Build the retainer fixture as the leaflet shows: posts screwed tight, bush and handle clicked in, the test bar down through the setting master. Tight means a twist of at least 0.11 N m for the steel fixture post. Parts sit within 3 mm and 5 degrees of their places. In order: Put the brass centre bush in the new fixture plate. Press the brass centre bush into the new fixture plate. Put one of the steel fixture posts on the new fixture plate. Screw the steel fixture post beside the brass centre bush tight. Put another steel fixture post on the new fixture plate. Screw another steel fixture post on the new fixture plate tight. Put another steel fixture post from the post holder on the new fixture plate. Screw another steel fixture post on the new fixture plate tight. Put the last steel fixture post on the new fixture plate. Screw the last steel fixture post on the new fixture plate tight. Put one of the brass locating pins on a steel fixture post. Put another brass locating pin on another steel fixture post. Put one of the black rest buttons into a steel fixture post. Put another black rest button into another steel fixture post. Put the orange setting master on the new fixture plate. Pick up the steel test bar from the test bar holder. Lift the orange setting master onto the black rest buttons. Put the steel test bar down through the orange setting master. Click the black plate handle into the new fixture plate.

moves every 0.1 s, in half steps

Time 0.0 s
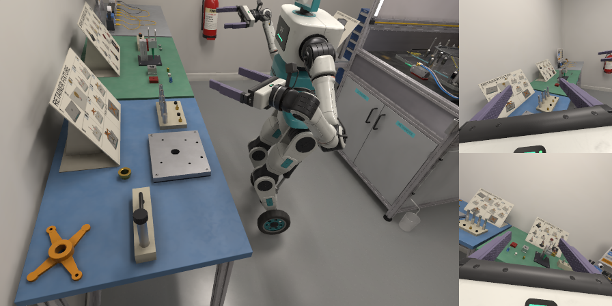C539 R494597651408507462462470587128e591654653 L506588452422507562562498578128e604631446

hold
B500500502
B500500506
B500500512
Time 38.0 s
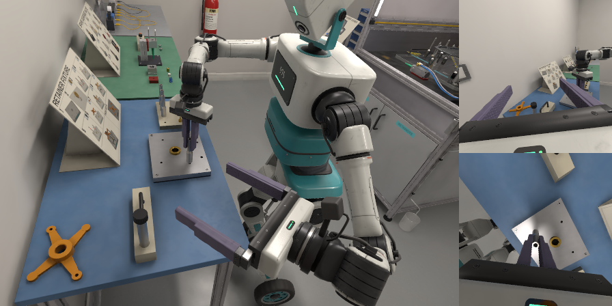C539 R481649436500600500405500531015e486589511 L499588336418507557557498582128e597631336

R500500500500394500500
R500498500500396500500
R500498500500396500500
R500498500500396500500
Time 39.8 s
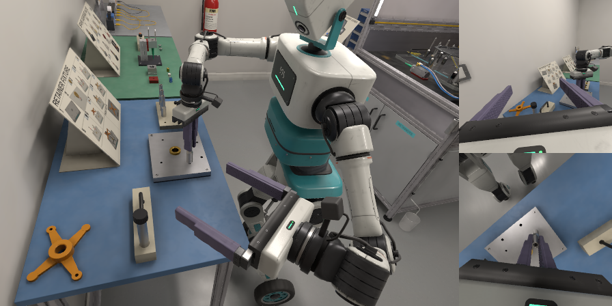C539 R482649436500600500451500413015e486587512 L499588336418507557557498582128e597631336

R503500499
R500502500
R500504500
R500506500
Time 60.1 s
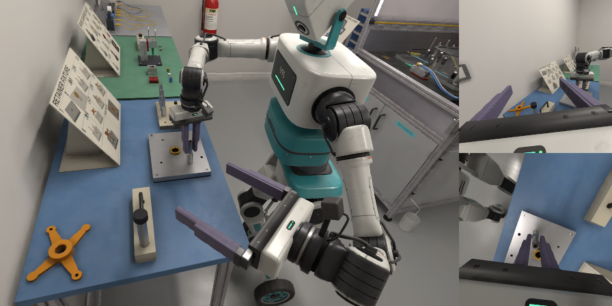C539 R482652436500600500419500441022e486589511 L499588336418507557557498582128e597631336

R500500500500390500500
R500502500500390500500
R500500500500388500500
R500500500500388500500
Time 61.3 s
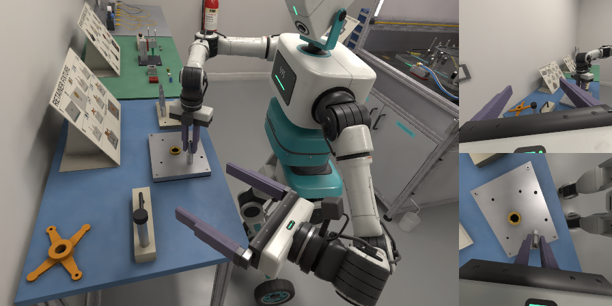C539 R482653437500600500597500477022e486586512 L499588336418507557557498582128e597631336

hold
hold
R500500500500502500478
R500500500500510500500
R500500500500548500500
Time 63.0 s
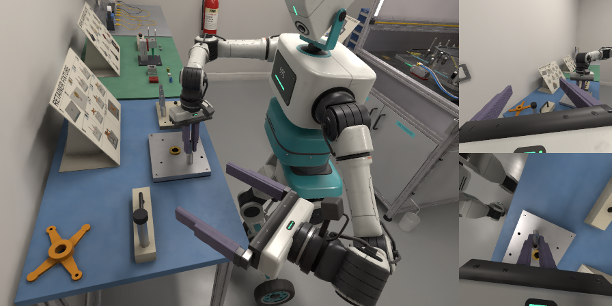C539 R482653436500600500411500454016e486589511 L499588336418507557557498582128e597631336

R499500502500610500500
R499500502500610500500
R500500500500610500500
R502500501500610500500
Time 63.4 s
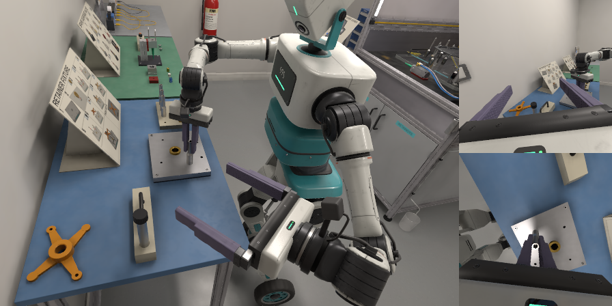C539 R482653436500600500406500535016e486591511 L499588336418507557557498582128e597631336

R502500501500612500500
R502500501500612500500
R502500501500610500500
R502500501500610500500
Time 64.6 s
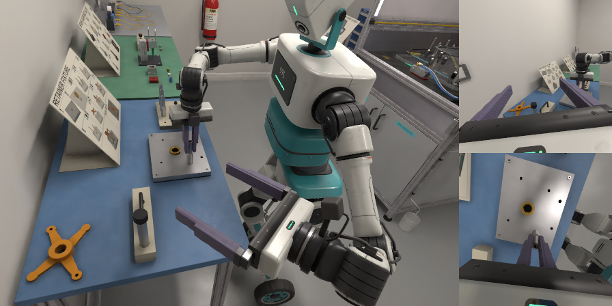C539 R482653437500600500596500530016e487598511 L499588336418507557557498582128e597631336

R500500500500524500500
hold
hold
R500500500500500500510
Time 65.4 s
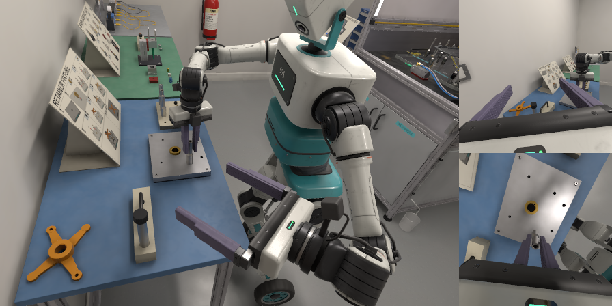C539 R482653437500600500581500559023e487597511 L499588336418507557557498582128e597631336

R501500498500390500500
R500500500500390500500
R500500500500392500500
R500500500500392500500
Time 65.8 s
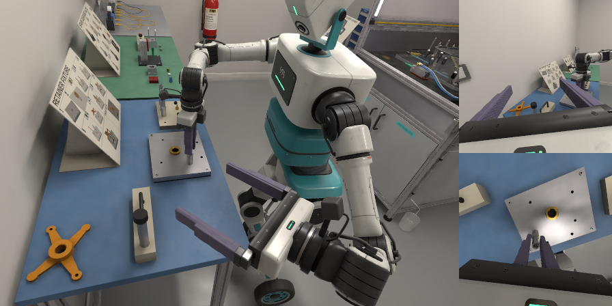C539 R482653436500600500511500599023e487594511 L499588336418507557557498582128e597631336

R500500500500390500500
R500500500500390500500
R500500500498392499500
R500500500498392499500
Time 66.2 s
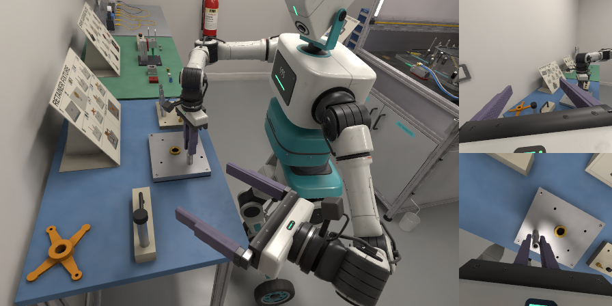C539 R482653436500600500434500576023e487592511 L499588336418507557557498582128e597631336

R500498500500390500500
R500498500500390500500
R500500500500392500500
R499502502500392500500
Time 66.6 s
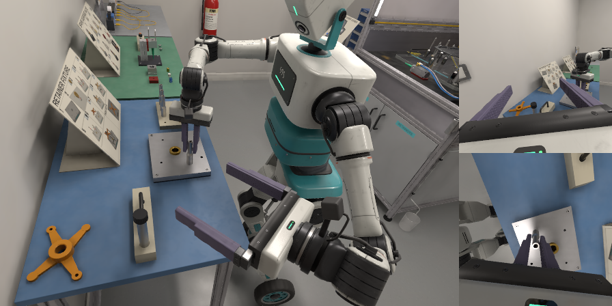C539 R482653436500600500400500503023e486590511 L499588336418507557557498582128e597631336

R500500500500390500500
R500500500500390500500
R500500500500392500500
R500500500500392500500
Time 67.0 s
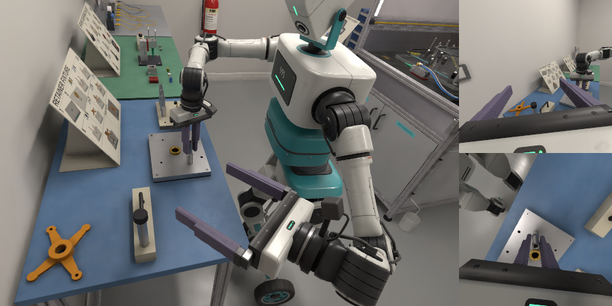C539 R482653437500600500430500429023e486589512 L499588336418507557557498582128e597631336

R500500500500390500500
R500500500500390500500
R500500500500392500500
R500500500500392500500
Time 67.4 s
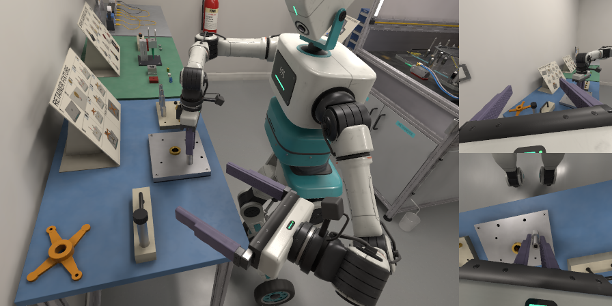C539 R482653437500600500505500400023e486588512 L499588336418507557557498582128e597631336

R500500500500390500500
R500500500502390501500
R500500500502392501500
R500500500500392500500
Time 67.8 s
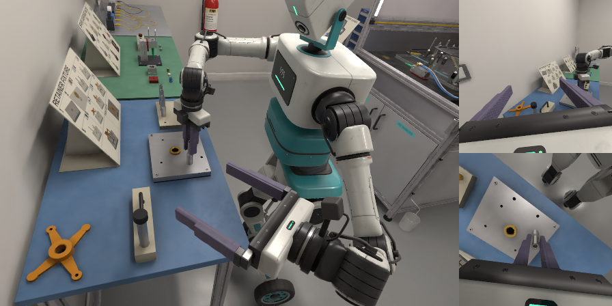C539 R482653436500600500577500436023e486587512 L499588336418507557557498582128e597631336

R500500500500398500500
R500500500500436500500
R500500500500478500500
hold
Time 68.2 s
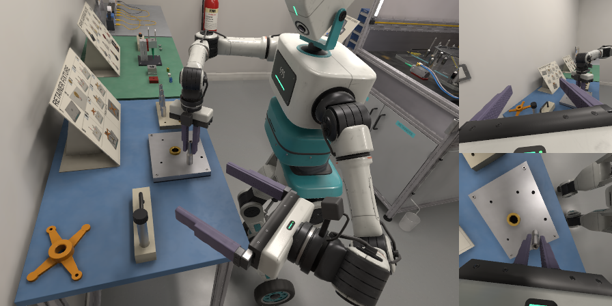C539 R482653437500600500595500470023e486586512 L499588336418507557557498582128e597631336

hold
R500500500500500500478
R501500498500508500500
R500500500500546500500
R500500500500588500500
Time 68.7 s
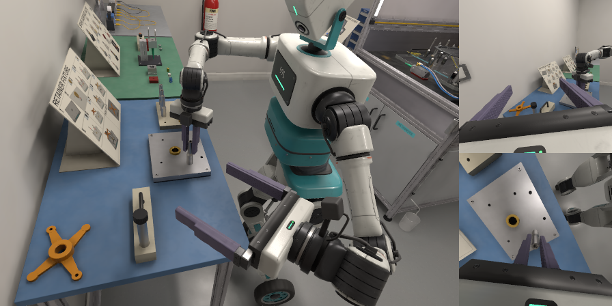C539 R482653436500600500590500456023e486586512 L499588336418507557557498582128e597631336

R500500500500606500500
R500500500500608500500
R500500500500608500500
R500500500500610500500
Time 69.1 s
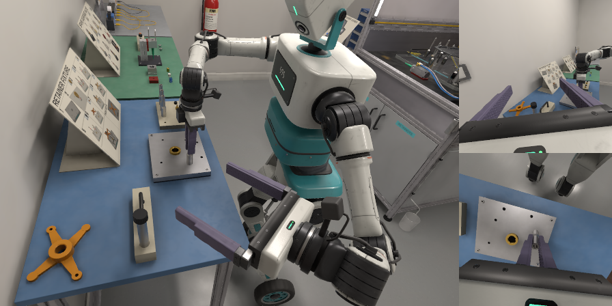C539 R482653436500600500531500405016e486587512 L499588336418507557557498582128e597631336

R500500500500610500500
R500500500500608500500
R500500500500608500500
R500500500500610500500
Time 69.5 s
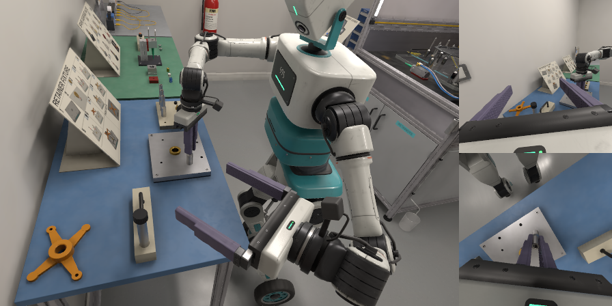C539 R482653436500600500451500413016e486588511 L499588336418507557557498582128e597631336

R500500500500610500500
R500500500500608500500
R500500500500608500500e501512503
R499500502500608500500
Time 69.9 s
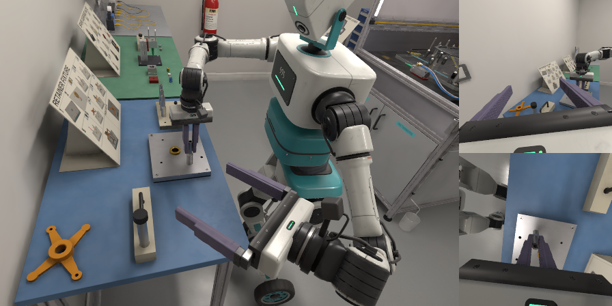C539 R482653436500600500403500477016e486589511 L499588336418507557557498582128e597632336

R499500502500610500500
R500500500500610500500
R502500501500608500500
R502500501500608500500
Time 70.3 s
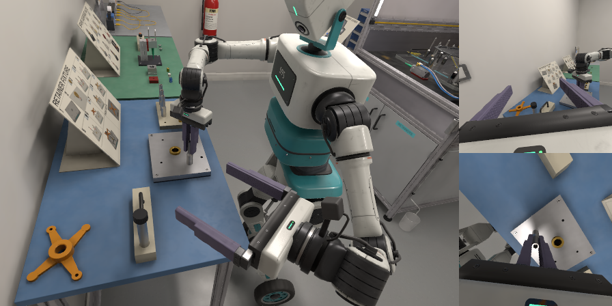C539 R482653436500600500417500556016e486591511 L499588336418507557557498582128e597632336

R502500501500610500500
R502500501500610500500
R502500501500608500500
R502500501500608500500
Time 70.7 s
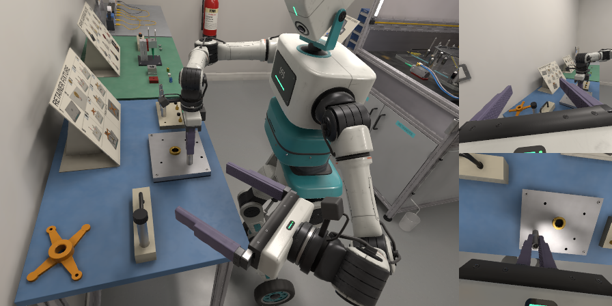C539 R482653436500600500485500599016e487593511 L499588336418507557557498582128e597632336

R502500501500608500500
R502500501500610500500
R502500501500610500500e503516499
R502500501500610500500
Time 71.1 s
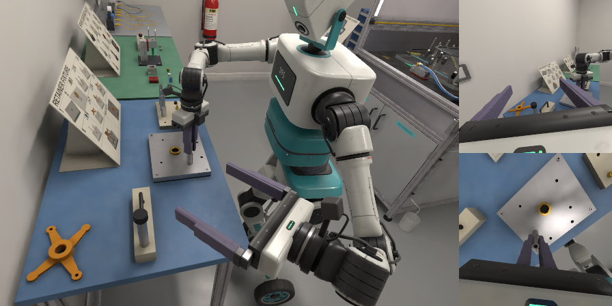C539 R482653436500600500561500579016e487595511 L499588336418507557557498582128e597631336

R502500501500612500500
R500500500500604500500
R500500500500566500500
hold
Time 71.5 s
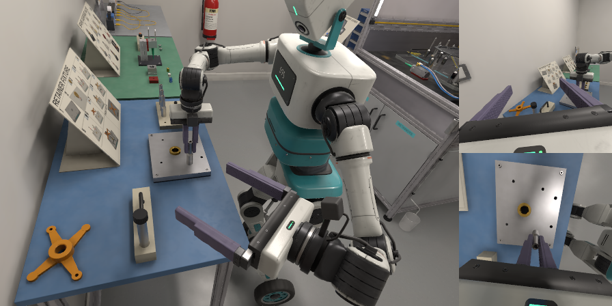C539 R482653437500600500598500522016e487597511 L499588336418507557557498582128e597631336

hold
hold
R501500498500500500518
hold
hold
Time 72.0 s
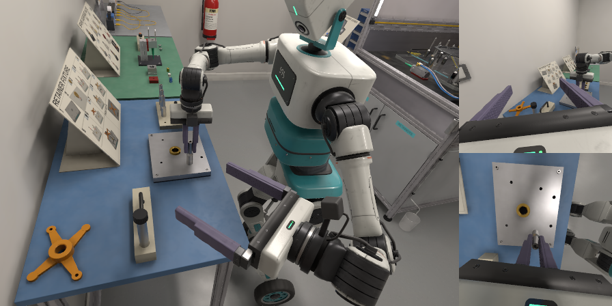C539 R482653436500600500598500521029e487597511 L499588336418507557557498582128e597631336

hold
hold
hold
R500488500500496500500
R500466500500486500500
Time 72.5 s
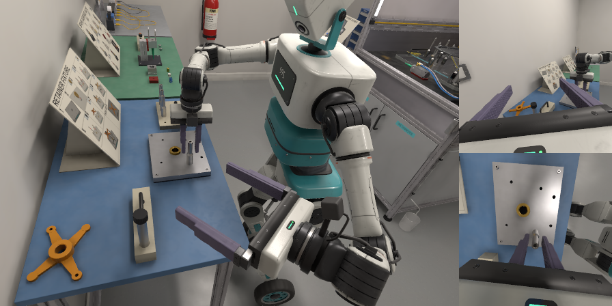C539 R482652436500600500598500522034e487597511 L499588336418507557557498582128e597631336

R499444502500476500500e495464498
R498432505500468500500e492434503
R493432516500466500500e493420516
R484444530500464500500e498436525
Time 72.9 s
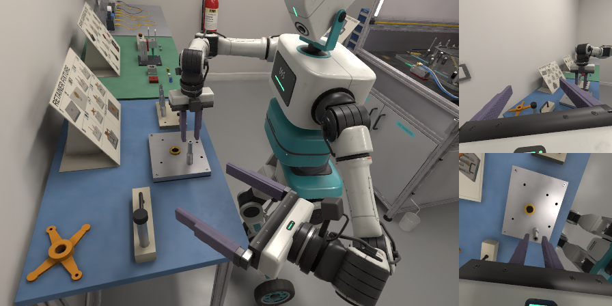C539 R481639438500600500590500543034e486584512 L499588336418507557557498582128e597632336

R478460545500464500500e501452542
R471478561501464498500e505468559
R465490570501464498500
R462494575500464500500
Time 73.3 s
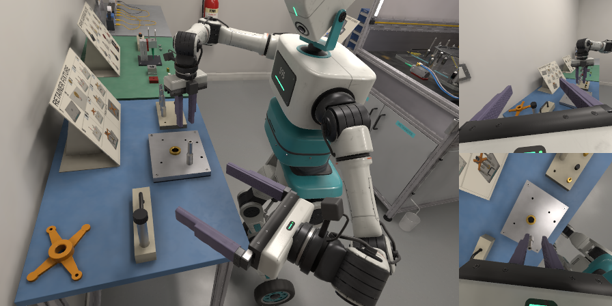C539 R475633450500600500575500566034e487577524 L499588336418507557557498582128e597632336

R461496579500464500500
R461498579502464501500
R460498576502464501500
R462498577500462500500
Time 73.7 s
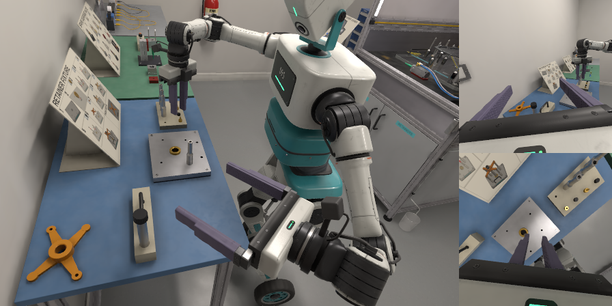C539 R466632467500600500554500584034e490578537 L499588336418507557557498582128e597632336

R461498579500462500500
R461496579502464501500
R461496579502464501500
R459498578500464500500
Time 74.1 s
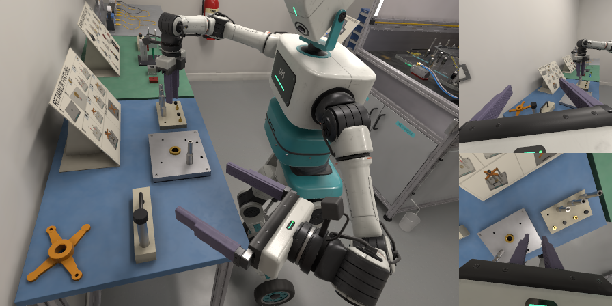C539 R458631485500600500529500596034e494579549 L499588336418507557557498582128e597632336

R459498578500464500500
R462498577502462501500
R464502572502462501500
R467512564502464501500
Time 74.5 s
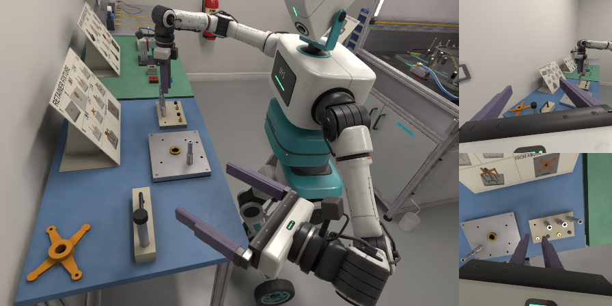C539 R449631501500600500501500600034e498580556 L499588336418507557557498582128e597632336

R474528554500464500500
R481546538500464500500
R488560521502464501500
R496572509502464501500
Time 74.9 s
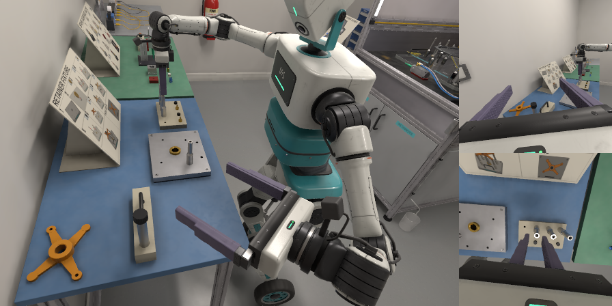C539 R445641510501600500474500597034e500584559 L499588336418507557557498582128e597632336

R499570502499470502500
R500556500499476502500
R500534500500484500500
R500514500
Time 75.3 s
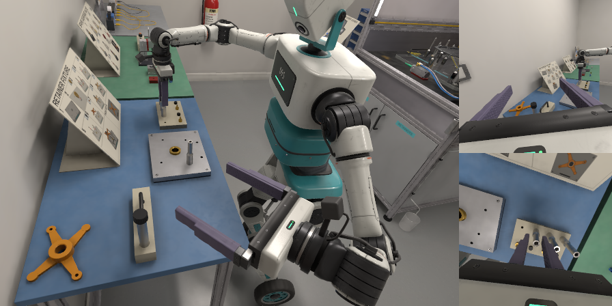C539 R445653510500600500456500590034e501588560 L499588336418507557557498582128e597632336

hold
R500500500
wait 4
R496500498500500500466
R494500499
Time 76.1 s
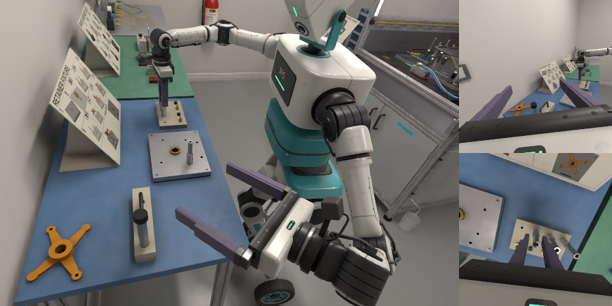C539 R444653510500600500456500590034e501589559 L499588336418507557557498582128e597632336

R496498500499500502500
hold
R500500500
hold
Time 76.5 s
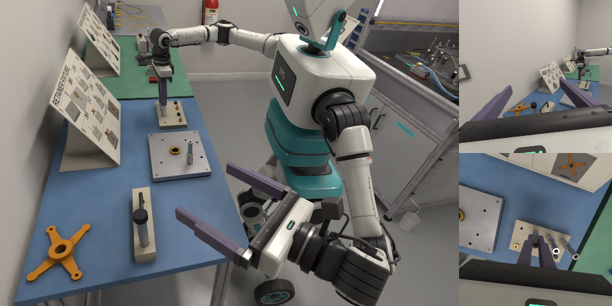C539 R444653510499600500456500590015e501589560 L499588336418507557557498582128e597632336

hold
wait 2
R500484500
R502468496500498500500e498480499
R503460477500488500500
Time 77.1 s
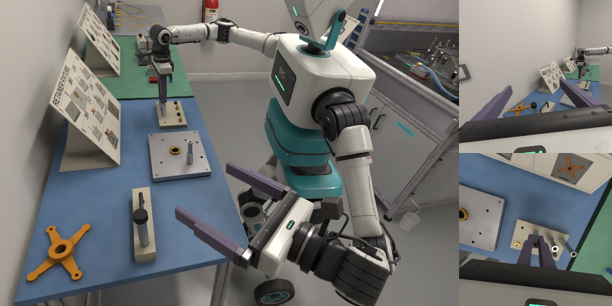C539 R444649510499600500455500589015e501587560 L499588336418507557557498582128e597632336

R509466456500476500500
R508478453500468500500
R506488461500464500500
R506494461500464500500
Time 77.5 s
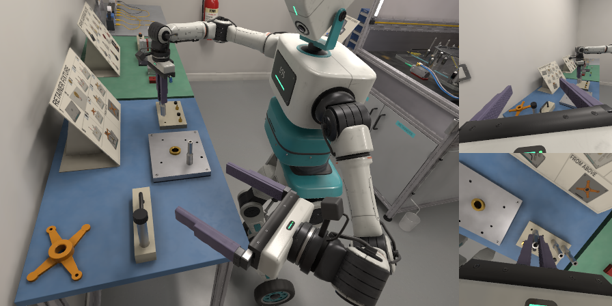C539 R446645500500600500434500575015e498585555 L499588336418507557557498582128e597631336

R508496458500464500500
R508496453500464500500
R509498449500464500500
R511498446500464500500
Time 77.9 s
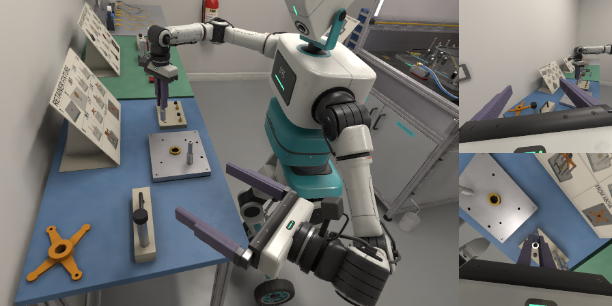C539 R448645489500600500416500554015e495585549 L499588336418507557557498582128e597631336

R510498443500462500500
R510498443500464500500
R511500441498464499500
R511500441498464499500
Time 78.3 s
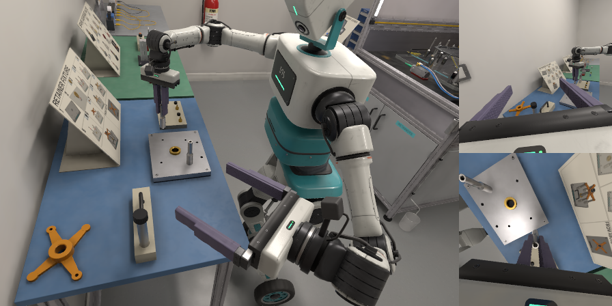C539 R450645477500600500404500529015e491585541 L499588336418507557557498582128e597631336

R511500441500464500500
R511500441500464500500
R511498441500464500500
R510498443500464500500
